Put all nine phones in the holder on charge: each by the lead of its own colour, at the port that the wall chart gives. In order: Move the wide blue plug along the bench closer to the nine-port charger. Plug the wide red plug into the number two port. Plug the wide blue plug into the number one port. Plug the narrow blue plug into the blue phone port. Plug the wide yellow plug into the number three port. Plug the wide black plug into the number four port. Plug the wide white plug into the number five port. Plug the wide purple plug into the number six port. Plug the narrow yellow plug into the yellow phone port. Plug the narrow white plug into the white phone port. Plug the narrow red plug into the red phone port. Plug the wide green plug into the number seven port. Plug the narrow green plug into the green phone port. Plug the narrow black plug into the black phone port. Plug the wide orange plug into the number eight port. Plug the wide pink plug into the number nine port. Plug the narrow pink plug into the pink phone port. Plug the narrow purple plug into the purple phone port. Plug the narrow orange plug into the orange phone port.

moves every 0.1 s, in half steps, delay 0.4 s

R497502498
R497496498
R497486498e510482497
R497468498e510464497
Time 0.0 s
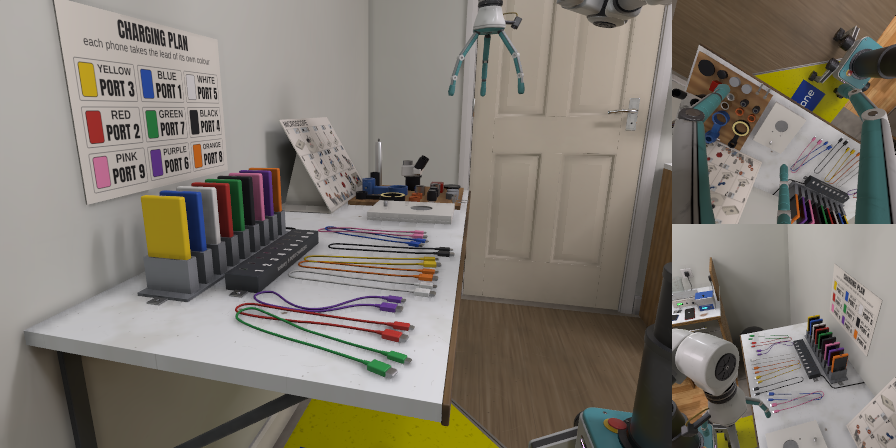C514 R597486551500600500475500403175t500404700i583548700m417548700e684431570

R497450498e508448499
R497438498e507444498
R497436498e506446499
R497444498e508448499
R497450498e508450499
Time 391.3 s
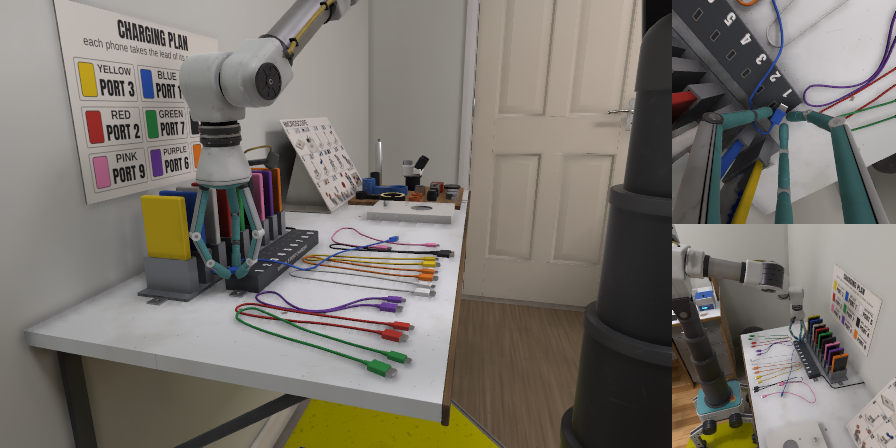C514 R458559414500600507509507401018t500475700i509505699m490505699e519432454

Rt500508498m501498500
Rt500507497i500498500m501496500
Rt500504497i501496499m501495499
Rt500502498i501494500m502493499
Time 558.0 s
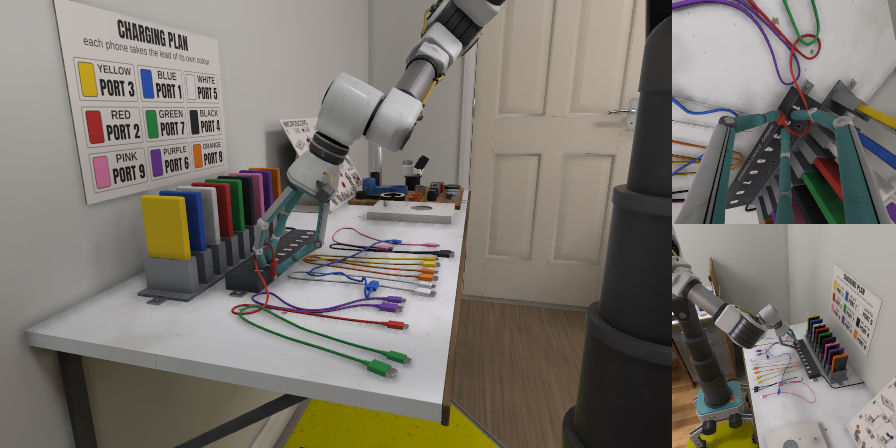C514 R472559425454588508415453523021t500486702i515511701m485511700e559458483

Rt500507498i495496500m505497500
Rt500506498i495497500m505497500
Rt500506498i495497500m505497500
Ri494496499m505496500
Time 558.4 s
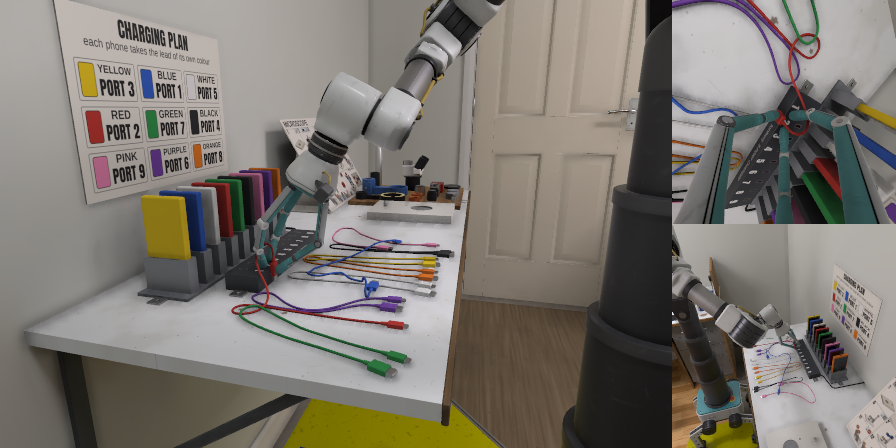C514 R471559425454588508415453523017t500484702i511507700m486508700e558458483

Rt500506498i494496499m505496499
Rt500506498i494496499m505496499
Rt500506498i495496499m505496499
Rt500505498
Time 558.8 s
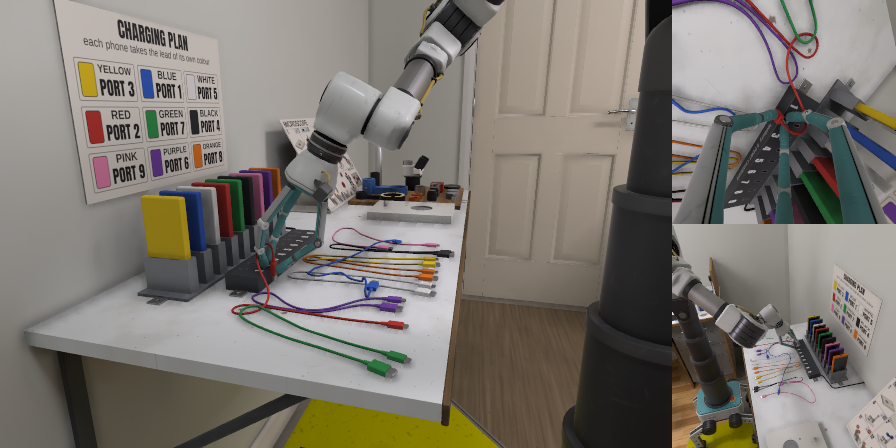C514 R471559425454588508415453523012t500481701i507505700m492506700e558458483

Ri495496499m505496499
Rt500505498i494496499m506497499
Rt500504498m506497499
Rt500504499m506497499
Rt500503499m507496499
Rt500508497i491496496m509495496
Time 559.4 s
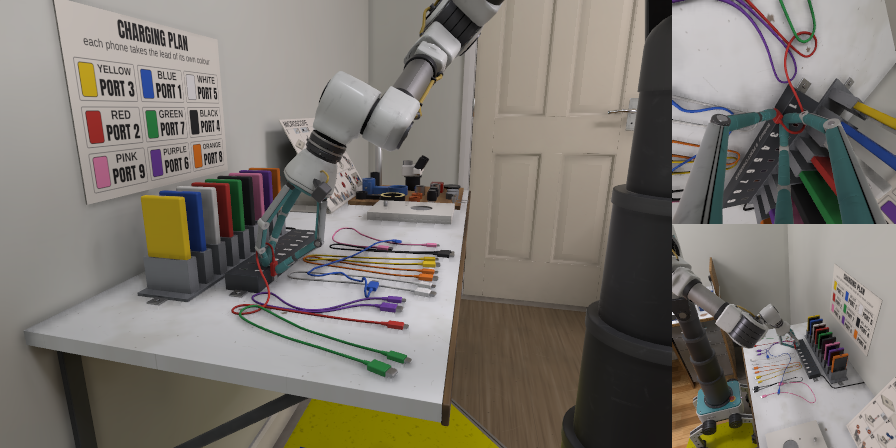C514 R470558425453588508415453523008t500479701i504502700m494503700e558458483

R501510506t500511497i488494495m511494495
hold
hold
hold
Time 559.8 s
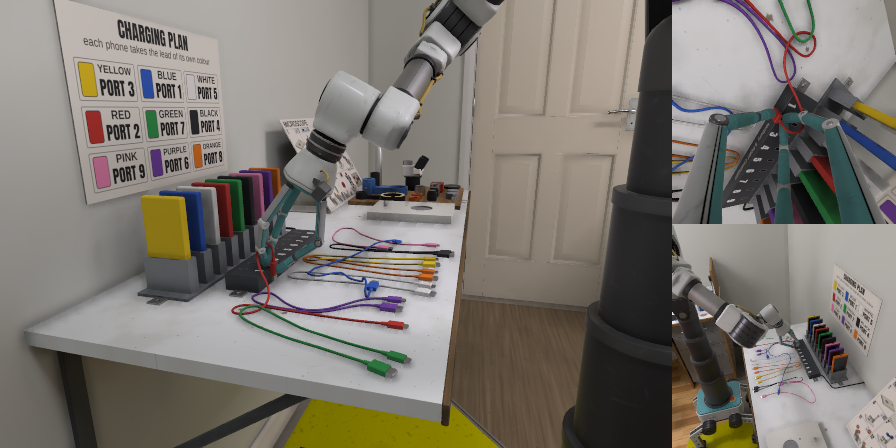C514 R470558425453588508415452523008t500478700i504501701m495502701e558458483

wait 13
R504508505
R505508504
R508508503
R508506503
R509506502
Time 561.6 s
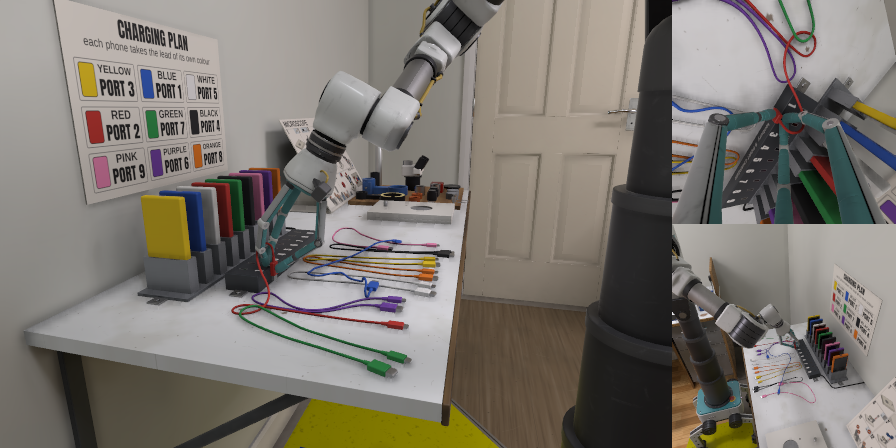C514 R470558425453588508415452523007t500480700i504501700m496502700e559458483

R509506502
R512504501
R514502501
R516502499
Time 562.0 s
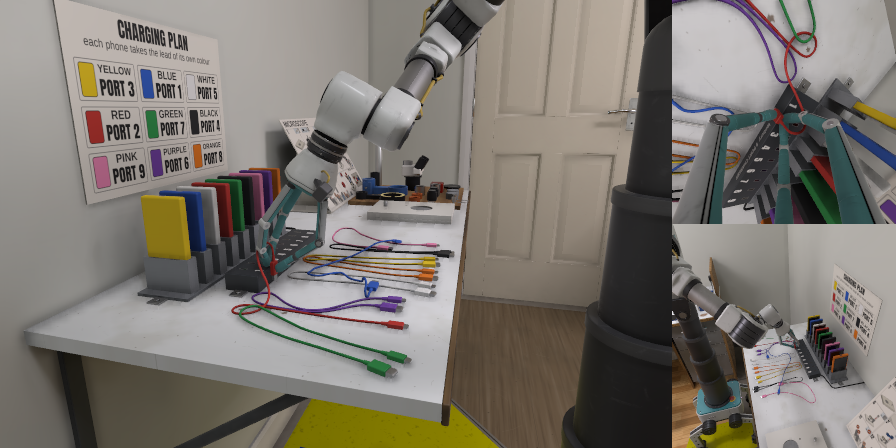C514 R471558425453588508415452523005t500482699i504502700m496502700e559458484

R516500499i487494495m512494495
R514498498t500507497i486493494m513493494
R512496497t500509497i485492493m515493493
Rt500510497i483492493m516492493
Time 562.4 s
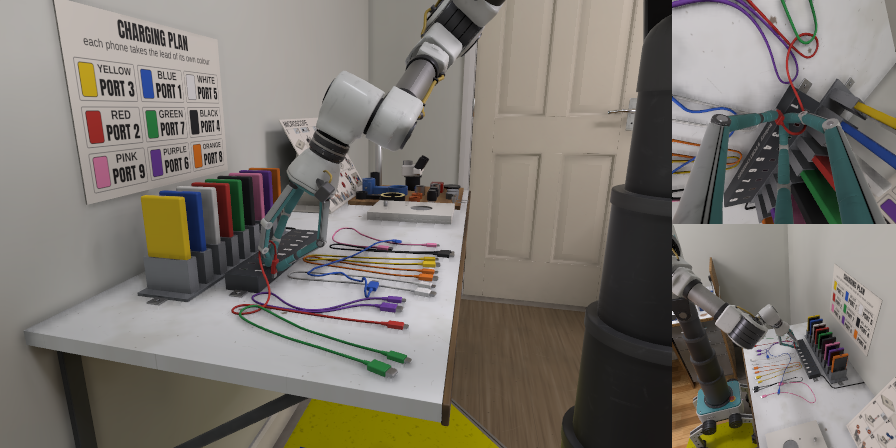C514 R472558425453588508415452523004t500484699i504501700m496502700e560458484

R506500499t500511497i482491492m517491492
Rt500512496i481490491m519490491
Rt500513496i479490490m520490491
Rt500514495i478489489m521489490
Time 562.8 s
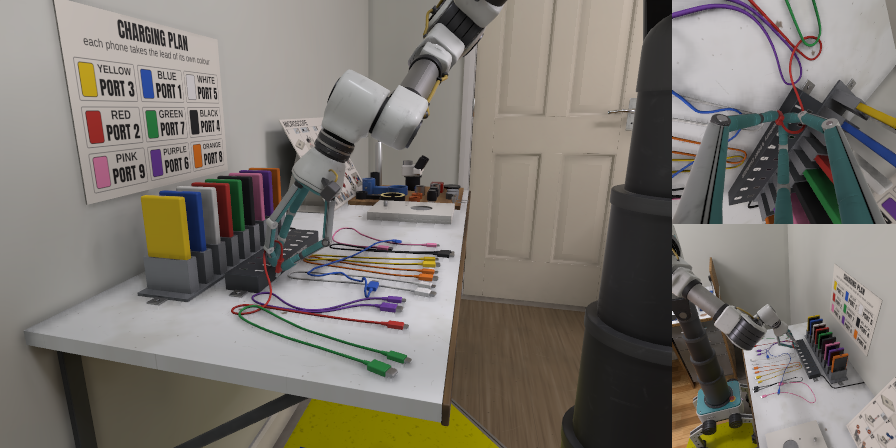C514 R474558424453588509415453523003t500484699i504501700m496501700e561459484

R503498502500498500500t500515495i477488488m522488489
R503482502501484498500i475487487m524488488
R502464504502468497500t500517494i474487486m525487487
R501458506502456494500t500518494i473486486m526486487
R498466506503452492500t500519493i472485485m527485485e486438529
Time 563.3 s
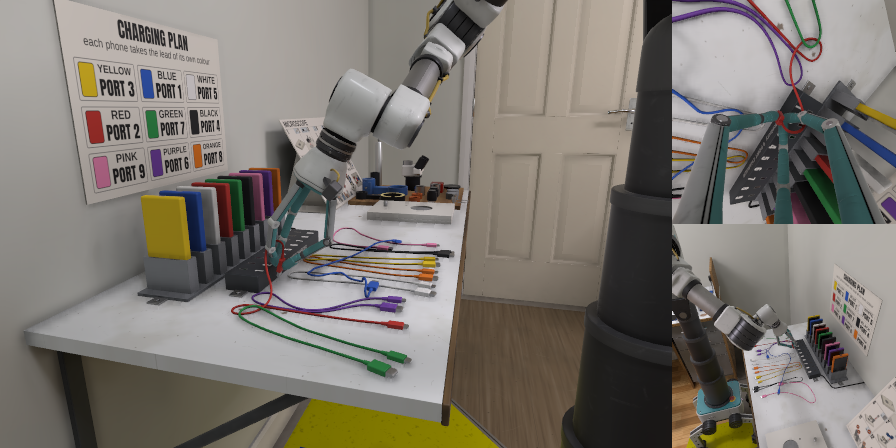C514 R474558424453588508415453522002t500485698i503501700m496501700e561459485

R492478507503452492500i471484484m529485485e480440523
R487486508502452494500t500521493i469484483m530484484e475444516
R486490509502452494500t500521492i468483482m531483483
R484492511502452494500t500522492i467482481m532483482
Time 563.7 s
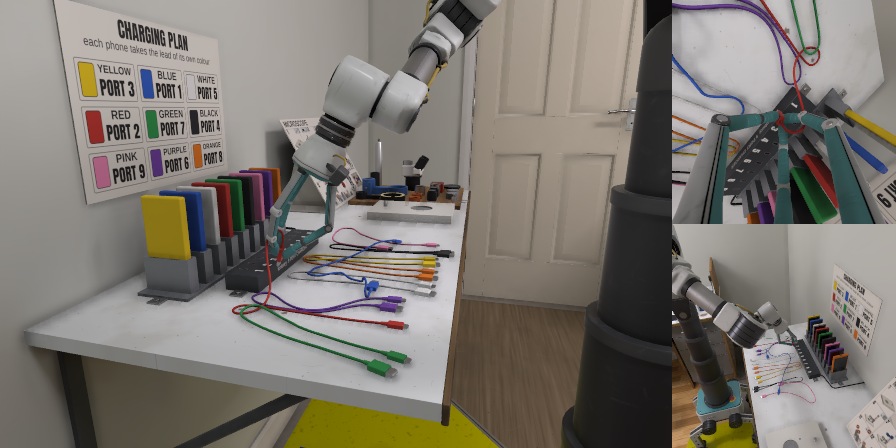C514 R474551424455589498411455500002t500485698i503501700m496501700e561451490

R483494510503452492500t500523491i466482480m533482481
R481498508503454492500t500524490i465481478m534481479
R481498506503452492500t500525490i463480478m536481479
R482498507503452492500t500526490i462479477m537480478e446440482
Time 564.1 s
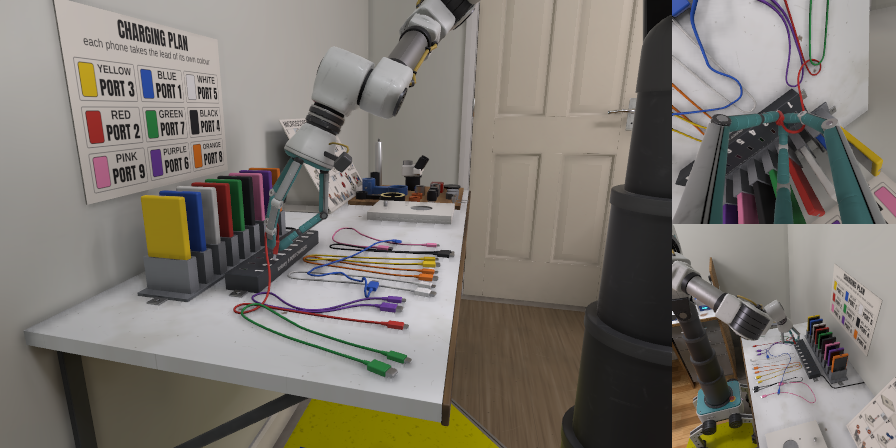C514 R472549425460591489412458476001t500485698i503500700m496501700e557442493

R482496507502452494500t500527489i461479476m538479477
R481496508502452494500t500528488i460478474m539478475e452454477
R481498508502452494500t500529488i459477473m540478474
R481498508505452494500t500530487i458477472m541477473e457476470
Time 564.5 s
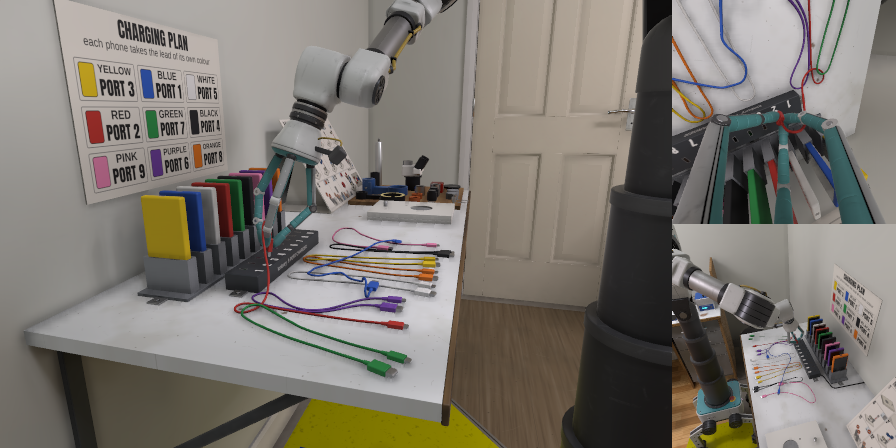C514 R469549425468593480421462452001t500486698i503501700m496501700e551433492

R481496506505452494500i457476471m542477472e457484468
R482498507505452494500t500531486i456475470m543476471e462496467
R482498504503452492500t500532486i455475469m544475470
R484500505503454492500t500533485i454474468m545475469
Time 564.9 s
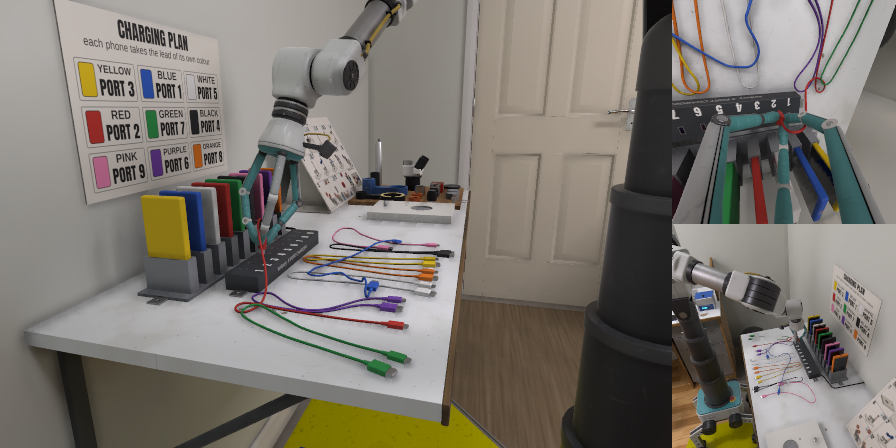C514 R465549426479594474439466428001t500486697i503501700m497501699e543425488

R486510502502460494500t500534484i453474466m546474467
R492518501502468497500t500535484i452473465m547473466
R496518502501480498500t500535483i451472464m548473465
hold
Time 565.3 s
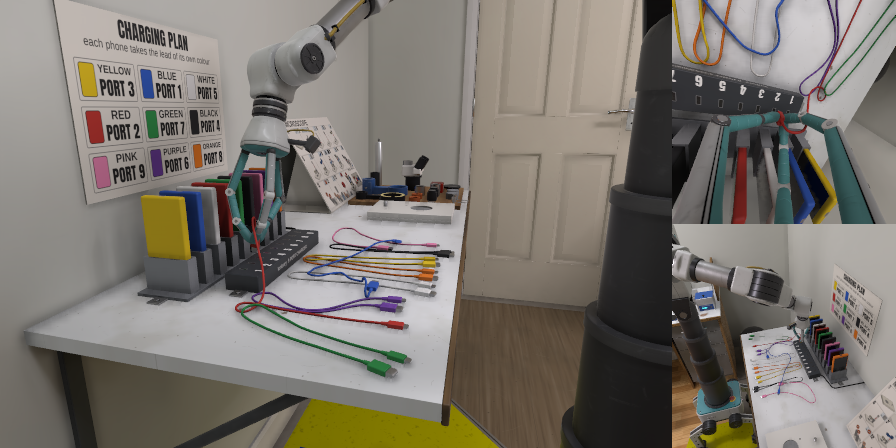C514 R463548427489595471457469415000t500487697i503501700m497501699e538425483

hold
Rt500535484
hold
R504502501
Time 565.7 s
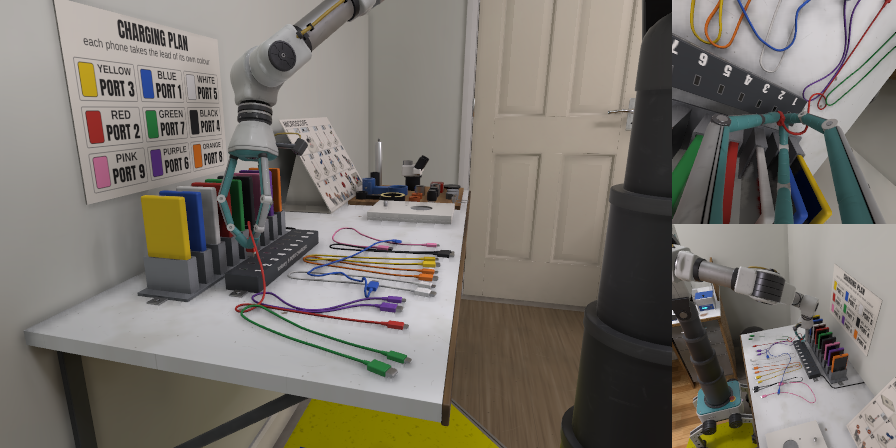C514 R462551427495595471470471409000t500487697i503501700m497502699e535427479

R505506504496504502500
R505510506491508506500
R507514508487510508500
R507514508487512508500
R505510504491508506500
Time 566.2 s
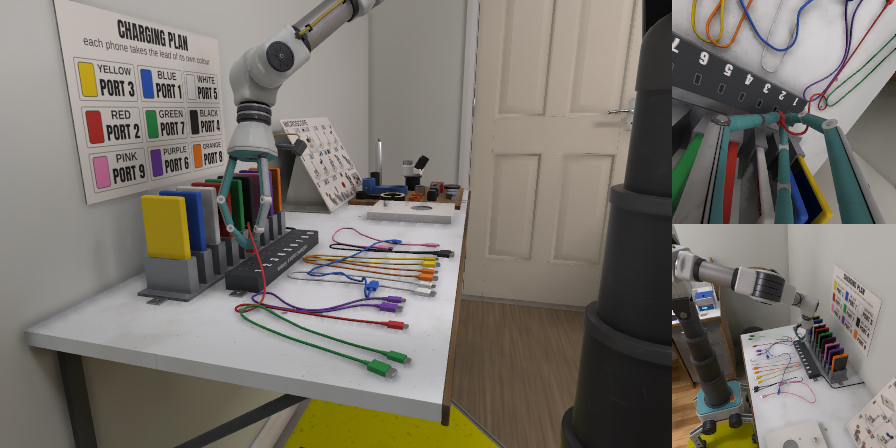C514 R462551427495595470469470410000t500488697i503501700m497502699e535428480

hold
hold
hold
hold
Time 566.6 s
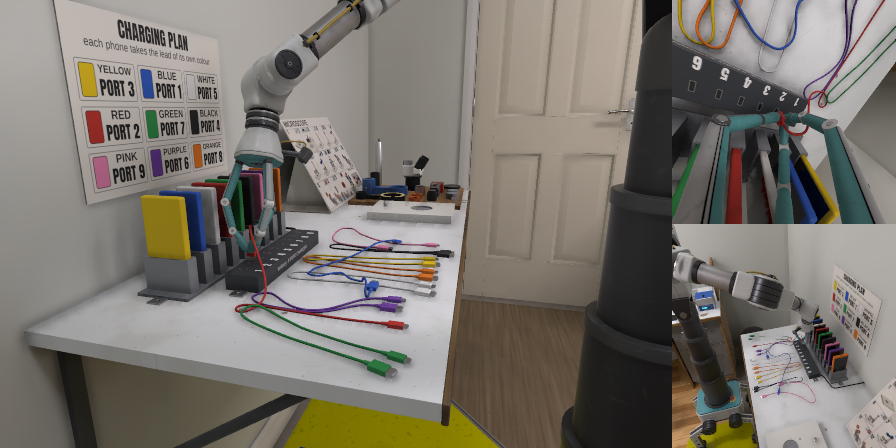C514 R462553428489593464465463414000t500488697i503501700m497502699e539430483

R504504501
R504508501
hold
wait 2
R503506500
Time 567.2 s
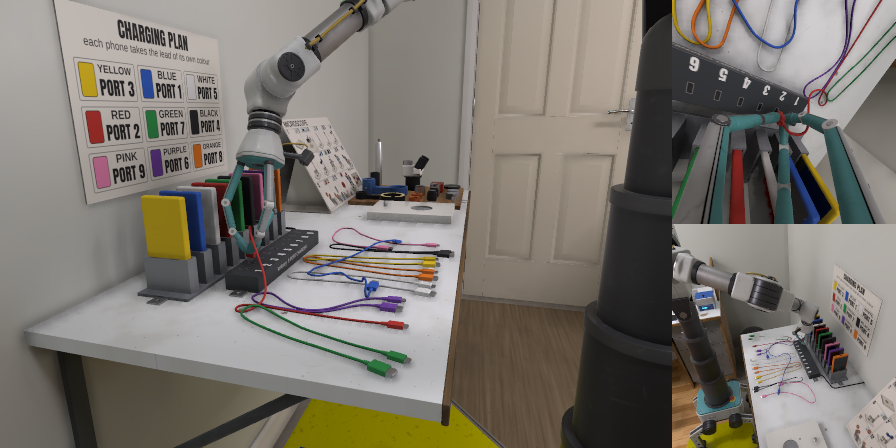C514 R462554428489593464465462414000t500488697i503501700m497502699e539431483

R503508500
R503508500
hold
hold
hold
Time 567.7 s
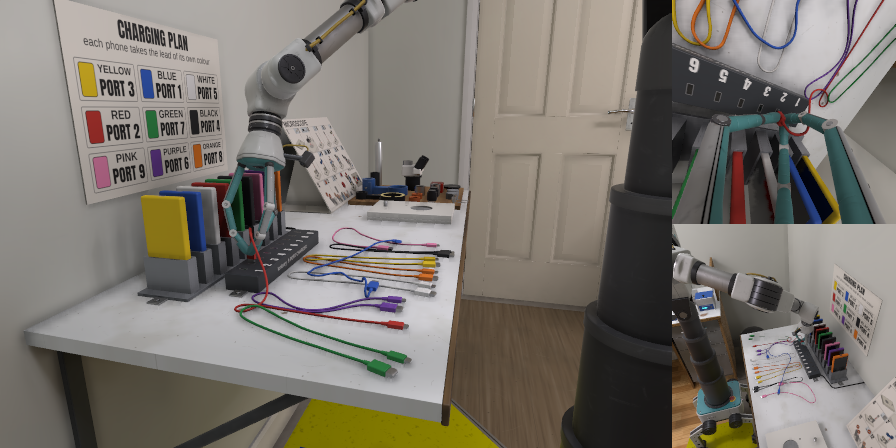C514 R462554428489593464465462414000t500488696i503502700m497502699e539431483

R503510500
R503512500
hold
hold
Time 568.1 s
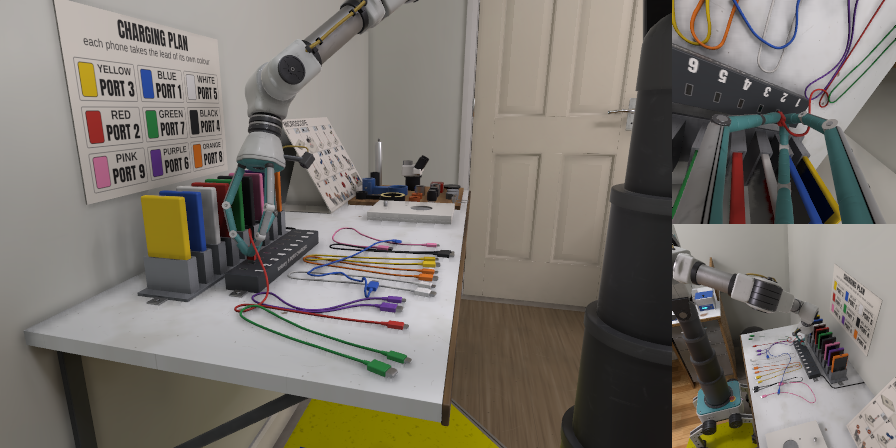C514 R462554428489593464465462414000t500488696i503502700m497502700e539432482

R503510502
R504510505
Rt500533485
hold
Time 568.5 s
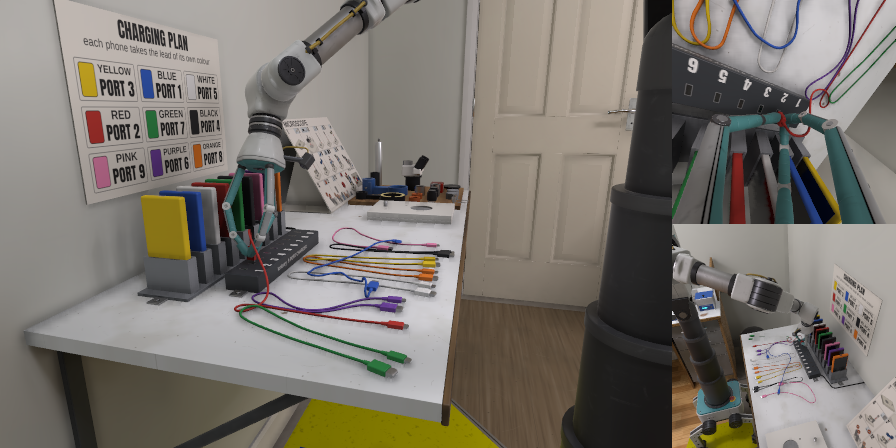C514 R462555428489593464465462414000t500489696i503502700m497503699e539432482

hold
R503514502
R503516502
hold
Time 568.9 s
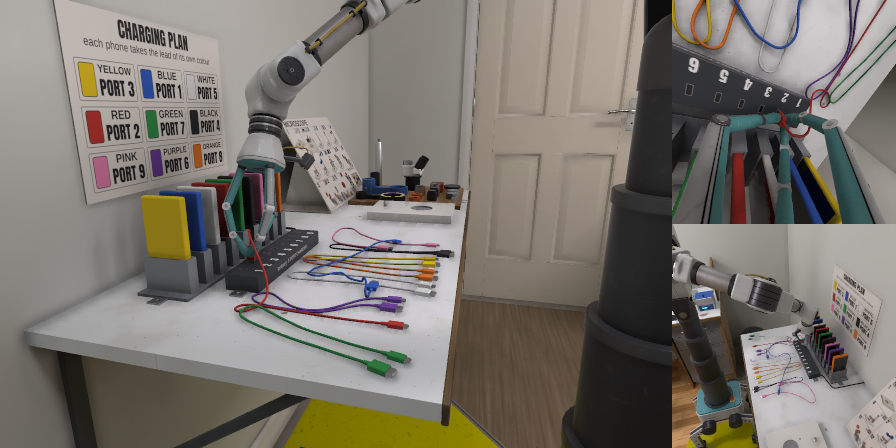C514 R462555428489593464465462414000t500489696i503502700m497503699e539432482

hold
R505518504
R505520504
Re491508488
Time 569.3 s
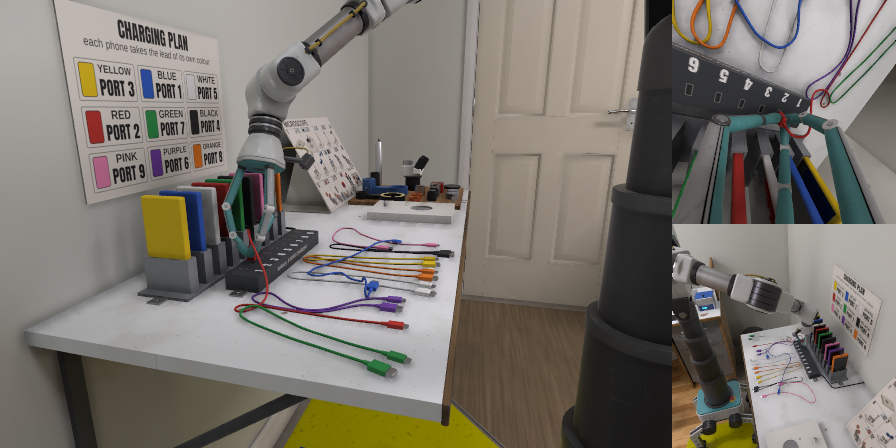C514 R462555428488592464465462414000t500489695i503503700m497503699e539433482

hold
hold
hold
R509514502
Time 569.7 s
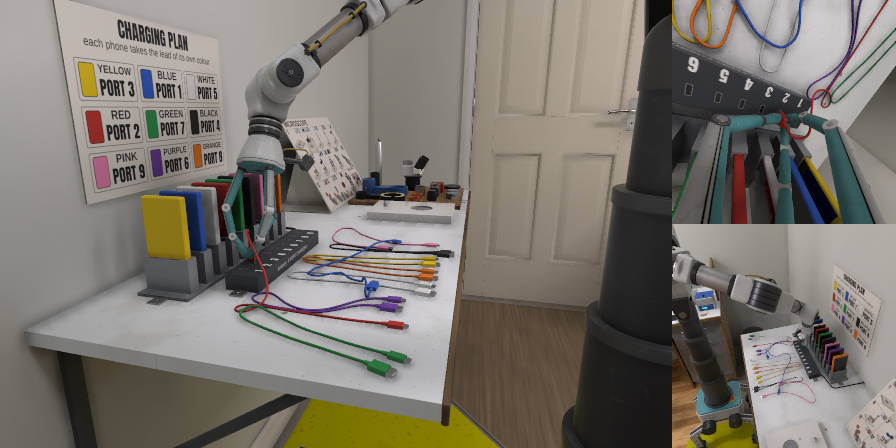C514 R462556428488592464465462414000t500490695i503503700m497504700e539433482

hold
R510514503
R512514501
hold
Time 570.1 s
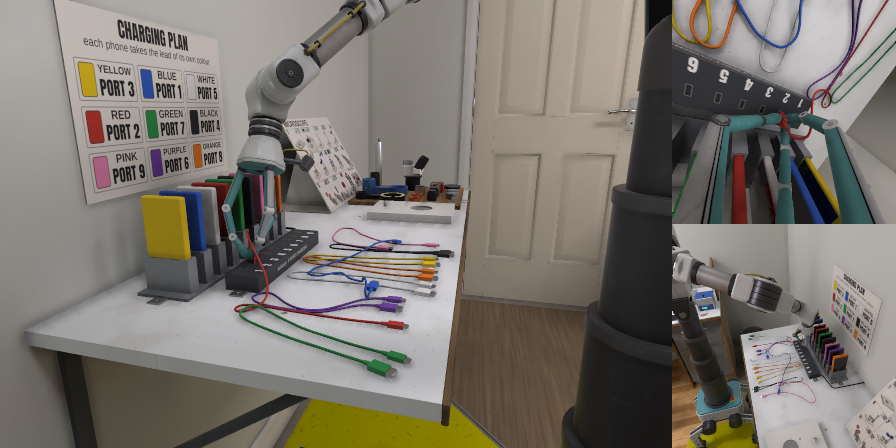C514 R462556428488592464465462414000t500490695i503503700m497504700e539432482

hold
hold
R509514504
R508514506
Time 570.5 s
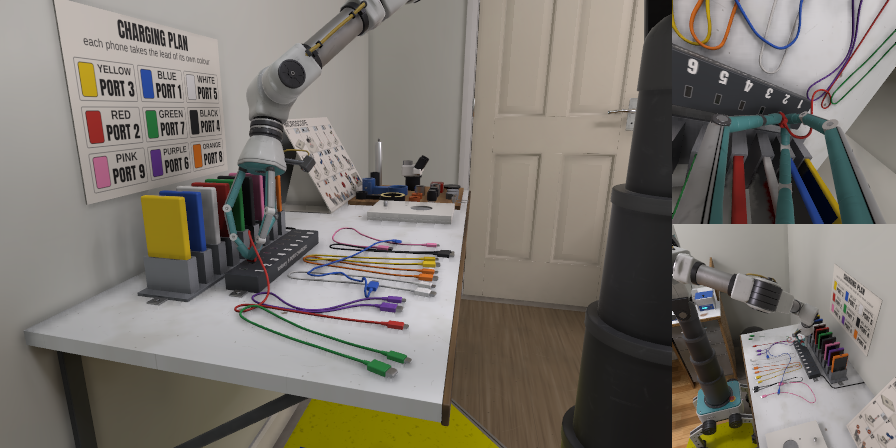C514 R462556428488592464465462414000t500491695i503503700m498504700e539432482

hold
hold
hold
hold
R508512506
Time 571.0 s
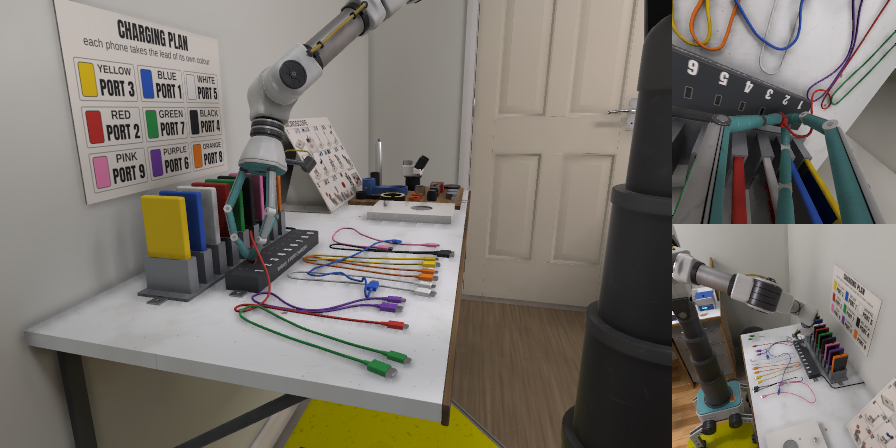C514 R462556428488592464465462414000t500491695i503503701m498504700e539432482

hold
R508514506
R508514506501502498500
hold
hold
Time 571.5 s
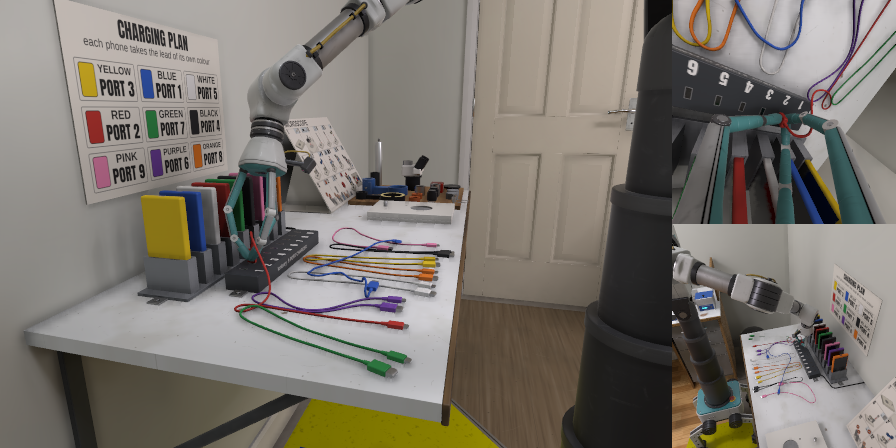C514 R462556428488592463465462414000t500491695i503503701m498505700e539433482

hold
R508514503
hold
R507514500
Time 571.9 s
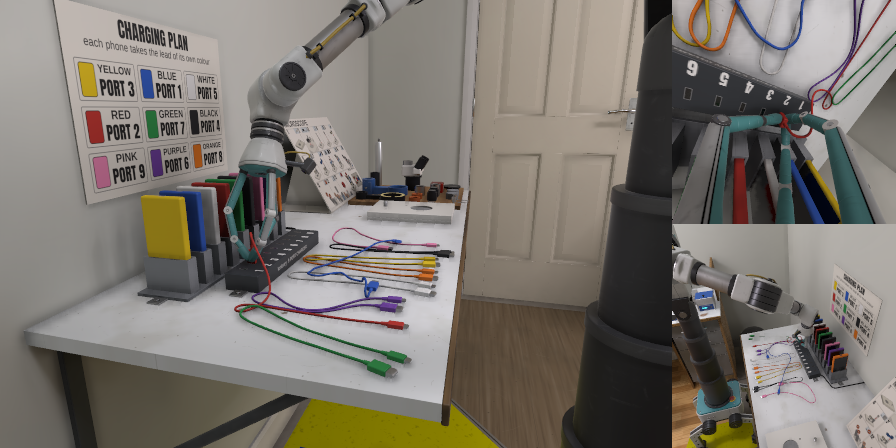C514 R462557428488592464465462415000t500491695i503503701m498505700e539433482

hold
R507514500
hold
R507512500
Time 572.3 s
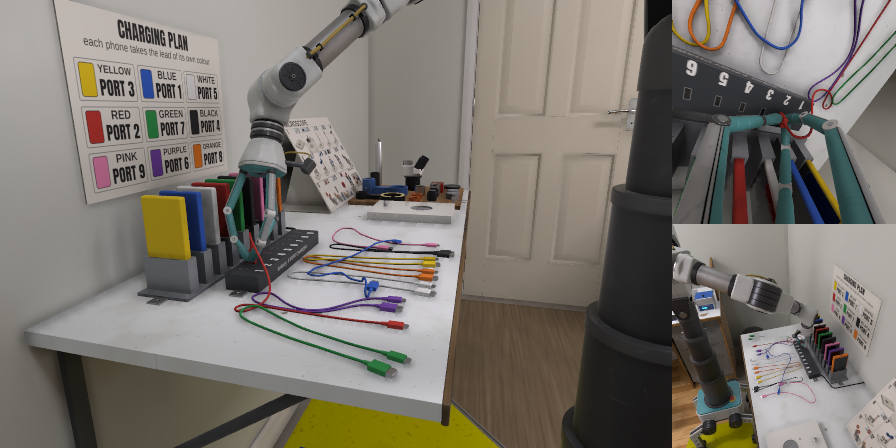C514 R462557428488592464465462414000t500491695i503503701m498505700e539433482

hold
hold
R509512502
R508512503
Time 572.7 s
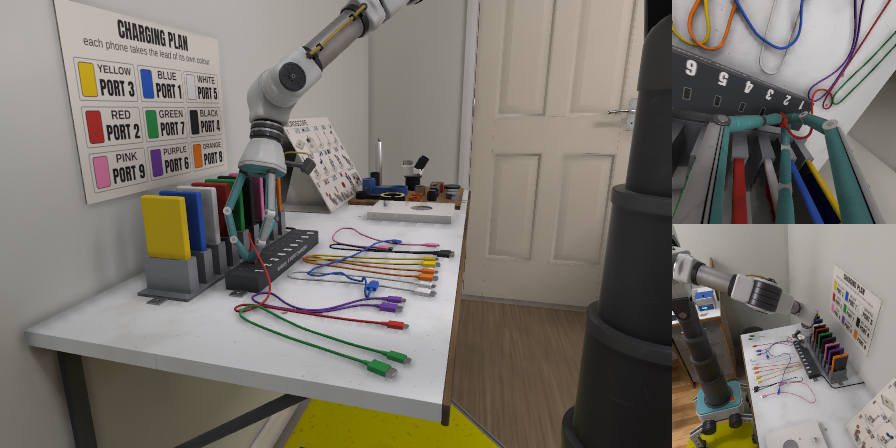C514 R462557428488593464465462414000t500491695i503503701m498504700e539433482

R509512504
R508512506
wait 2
R508510503
R506506502
R506502502
R504500501
hold
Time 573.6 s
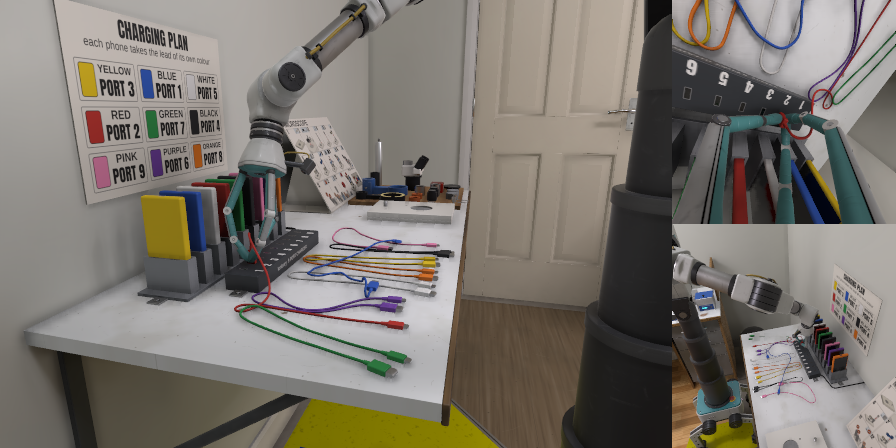C514 R462557428488592464465462414000t500491695i503503701m498504700e539433482

hold
R503498502
R503496502
hold
hold
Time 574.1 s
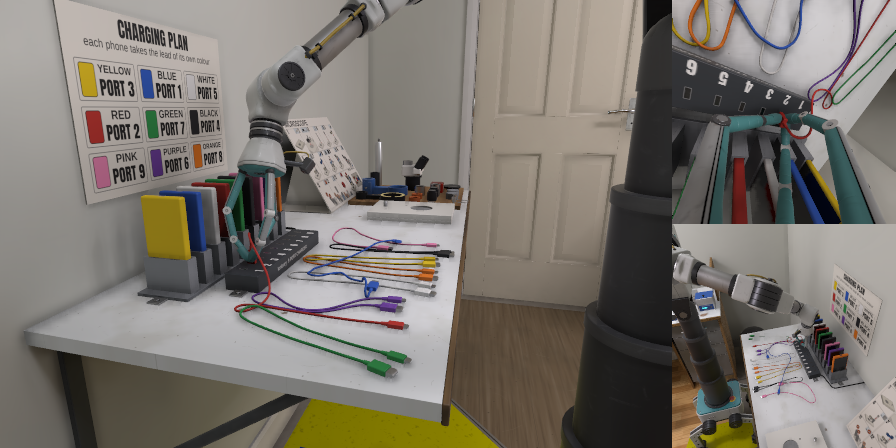C514 R462557428489593464464462414000t500490695i503503701m498504700e539433482

R503498502
R503500502
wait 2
Rt500492500i506503497m490503499
Rt500488501i510505499m487505500
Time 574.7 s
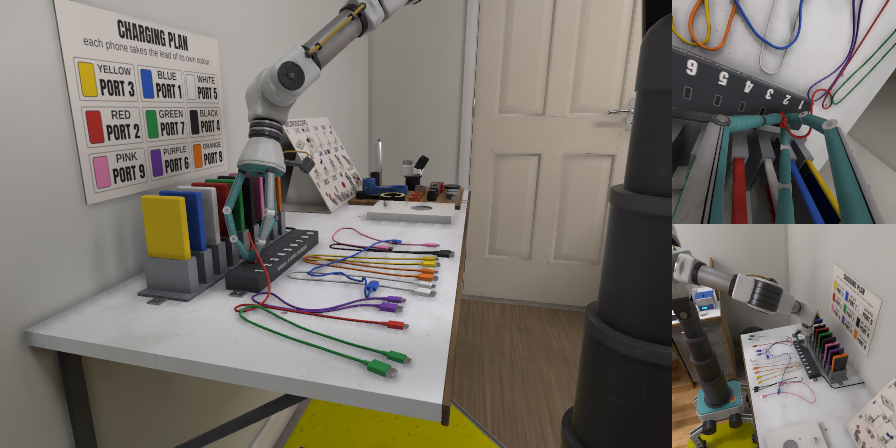C514 R462557428489593464464462414000t500490695i503503701m498504700e539433482

Rt500486500i511506499
Rt500494500i515507501m489504501
R504502501t500502501i506503500m496501500
Rt500503503i501500500m499500500
Rt500501503i497498500m502499500
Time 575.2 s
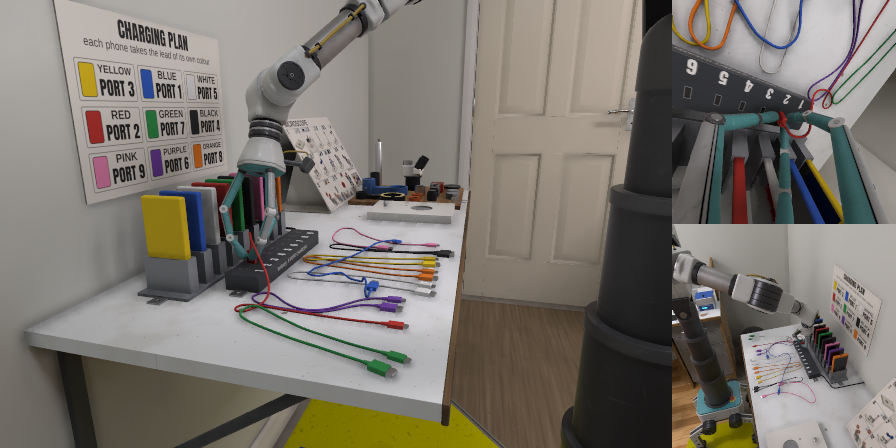C514 R462557428489593464464462414021t500479695i512507699m487508699e539433482

Rt500499502
Rt500499501i498499500
Rt500498502
Rt500497502
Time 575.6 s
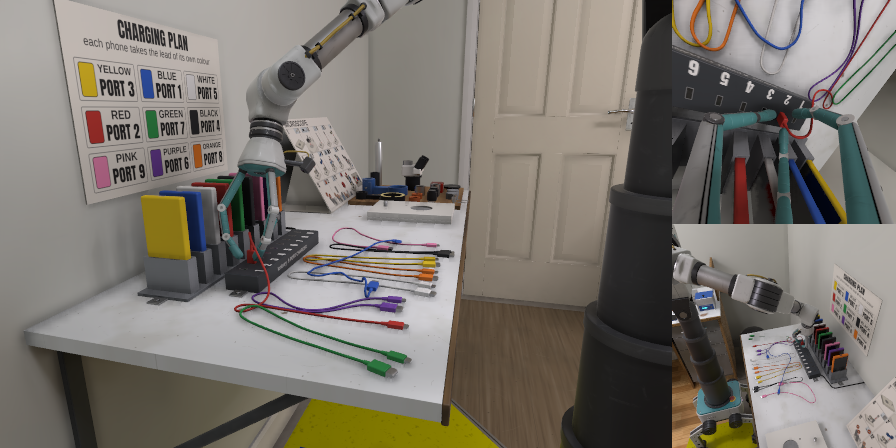C514 R462557428489593464464462414026t500479698i517509699m484509699e539433482

Rt500497503
Rt500496502
R503502500
R504494501t500495500
R504484501t500495499
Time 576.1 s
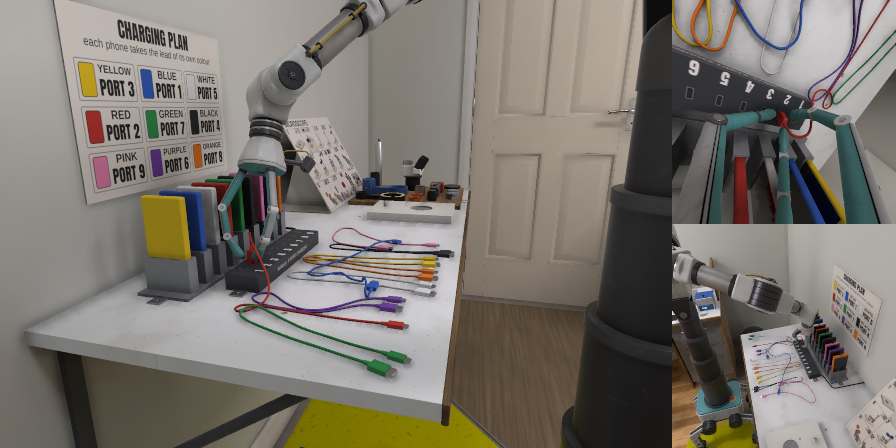C514 R462556428489593464464463414024t500479700i515509699m484508699e539433482

R505474504t500496498
R506466505t500502499
R514462511t500503500e508474516
R525458516t500503500e516468525
R534456521t500502500e524466531
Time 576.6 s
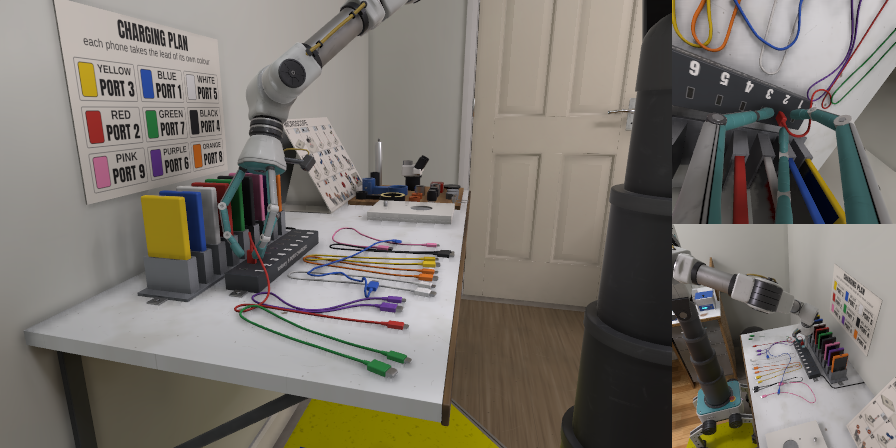C514 R462554428489593464464463414028t500474699i515509699m484508699e540431483

R539456522e524470531
R530470517
hold
hold
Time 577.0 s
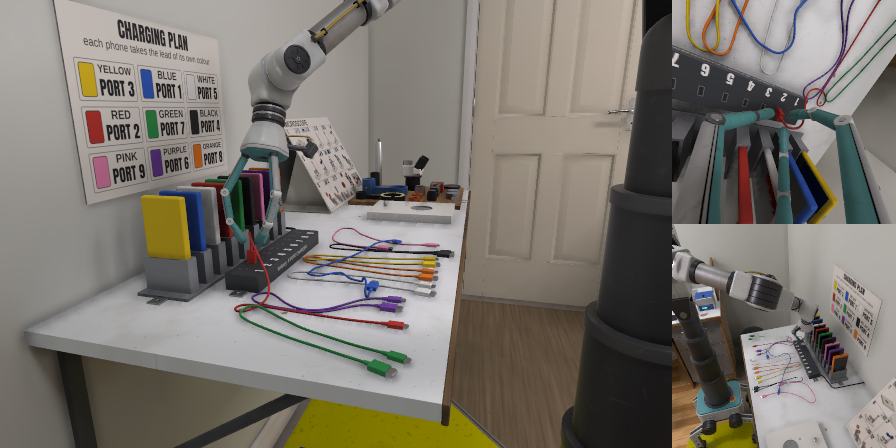C514 R464548430488593464464462414026t500477699i515509699m484508699e543425488

hold
hold
Rt500491500i494497500m506497500
hold
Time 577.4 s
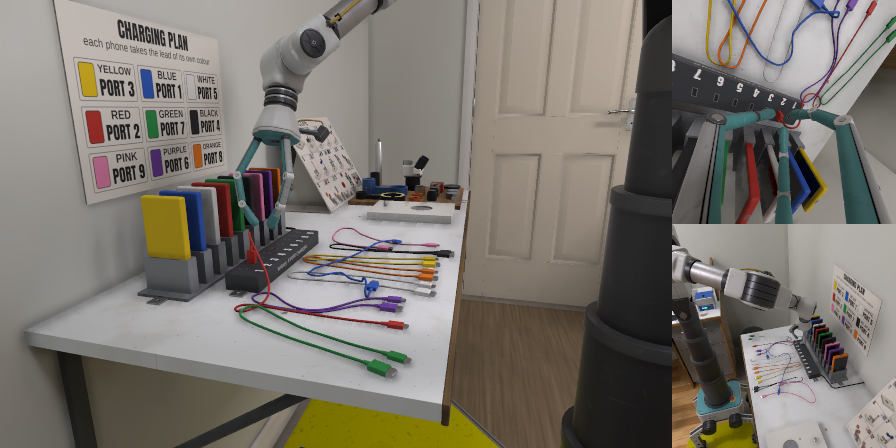C514 R469543433488593464464462414025t500478699i515509699m484508699e546422491

hold
hold
hold
hold
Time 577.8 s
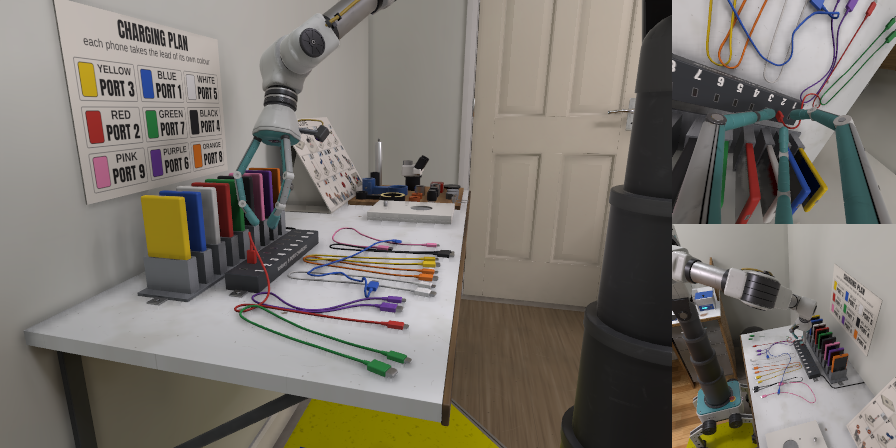C514 R469543433489593464464462414024t500472699i512507699m488507699e546422491

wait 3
R516502499503484502500
R528504496506470505500
R538504493509458504500
R540506490511456506500
R539506492511456506500
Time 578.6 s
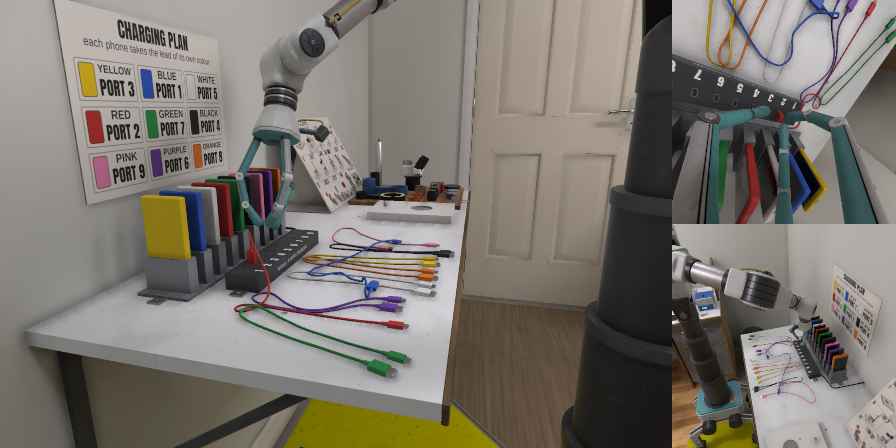C514 R469543433489593464466463414022t500469699i509506699m490505699e546422491

R540506490511456506500e490494493
R540506493511456506500e490494493
R540506490511454506500e490492493
R542508491511456506500e492496494
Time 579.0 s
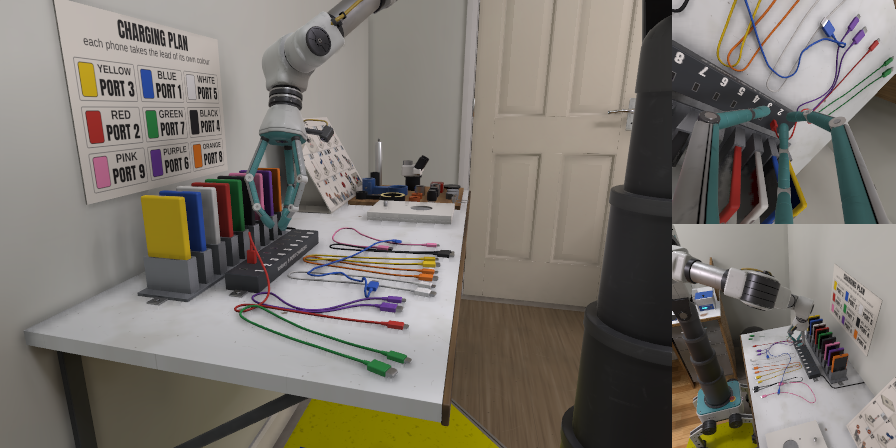C514 R475544431495594468490467406022t500469699i509506699m490505699e546422492

R540506490511456506500e490496493
R542506491511456506500e492494494
R543508490511456506500e490498493
R545510486508456506500e497504498
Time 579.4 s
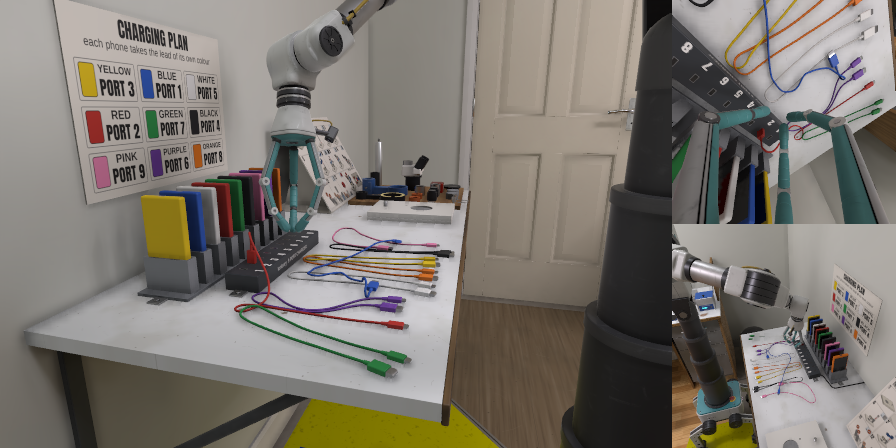C514 R483545430500597474520474405022t500469699i509506699m490505699e546420491

R545510484508456506500e503518500
R548510483511456506500e503518500
R550510480511456506500
R552512477511456506500e499522494
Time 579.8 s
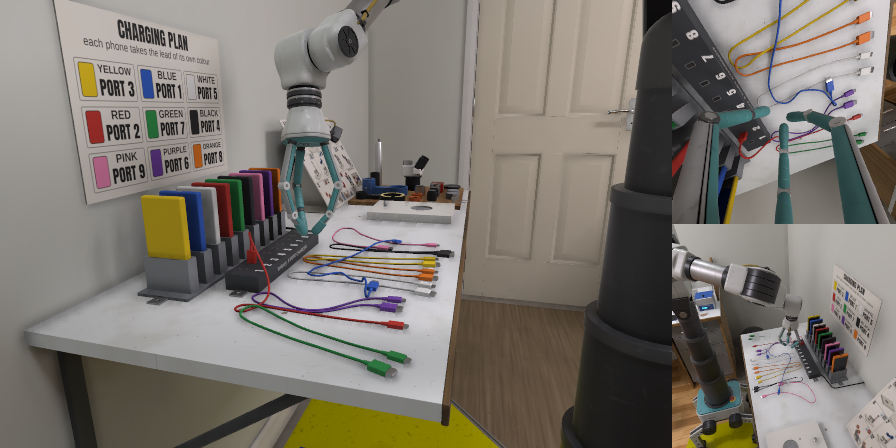C514 R490546428503598480545481413022t500469699i509506699m490505699e545420491

R555514474511456506500e502530494
R557516470511456506500
R560516470510454507500
R561516468510454507500e497528490
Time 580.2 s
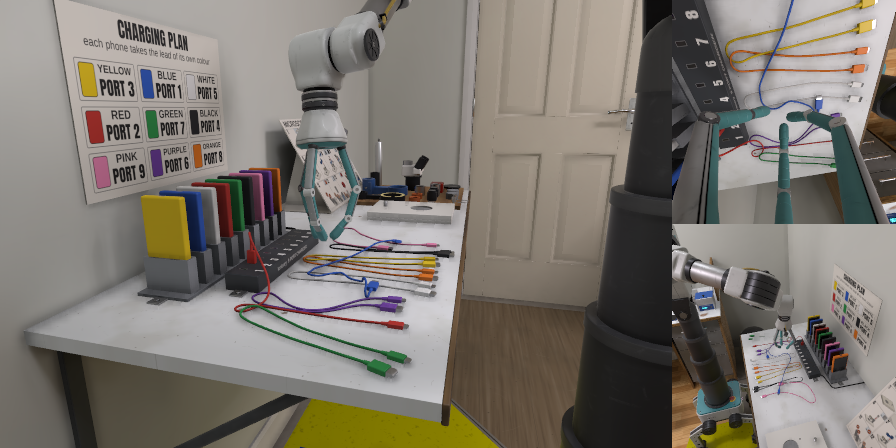C514 R497548425504599486565487425022t500469699i509506699m490505699e546422491

R561516468510456507500e505536494
R562518467511456506500e501542488
R558516469509458504500e501538488
R541512478508470503500e498528489
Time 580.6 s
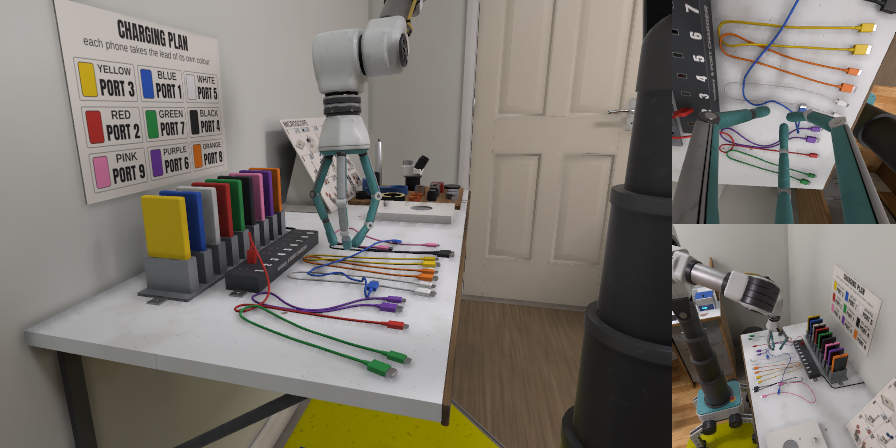C514 R507550420503600493583494444022t500469699i509506699m490505699e546427490

hold
R507504498
hold
hold
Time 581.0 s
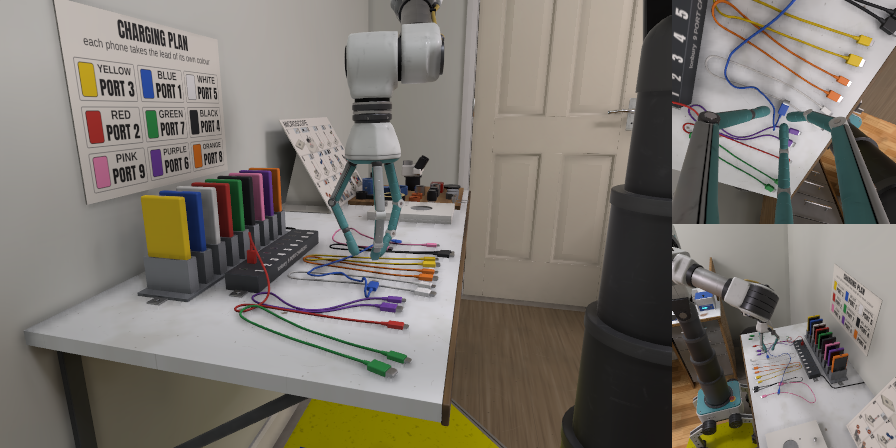C514 R516553415501600500594499466022t500469699i509506699m490505699e547434489

hold
R506526502500496500500
R508548503500494500500e509536492
R509562504500492500500e517552490
R506556502499494502500e517548490
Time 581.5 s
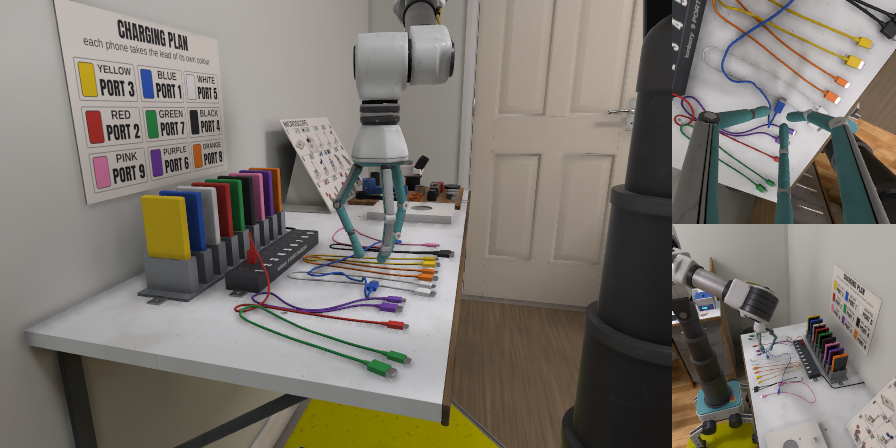C514 R517553415500600500595500468022t500469699i509506699m490505699e547435489

R506544502e509532492
R503534500e502520491
R504522501e498512493
R502512501e498506496
